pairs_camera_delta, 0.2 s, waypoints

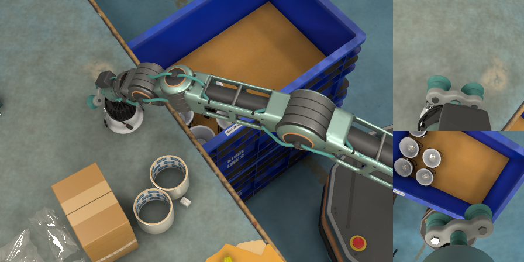R 118 -406 1493, 4 45 89, 20 -88 43, 40. L -225 -86 1491, -67 7 74, 37 -84 40, 40. Camera 2122, -4 -45 -89

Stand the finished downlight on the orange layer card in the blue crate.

R: position x=+0 y=+0 z=+0 | L: position x=+20 y=+6 z=-5 rotation rx=+0.0 ry=+0.1 rz=+0.0
